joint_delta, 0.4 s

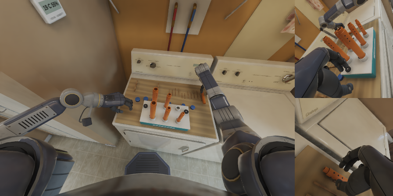R joints 32 57 -50 46 4 -97 98, 577 -442 970, -1 0 -100, -15 -99 0, 26, tips 15 26 124, 23 68 125, 6 67 125, -10 40 66, -22 39 59. L joints 80 78 -101 124 105 -42 -40, 355 117 1101, 9 -26 -96, -33 90 -27, 35, tips 15 -22 125, 24 -72 126, 7 -72 126, -10 -40 66, -21 -39 60. Torso joints 714. Base. Head 0 55. Camera 106 0 1565, 57 0 -82, 0 -100 0

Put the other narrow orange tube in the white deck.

R489487496462498541517501t501500500i500501500m500500500r500501499l501500500 L500500500500500500500501t499501500i500499500m500500500r500500500l500499499 B500500500 E499500
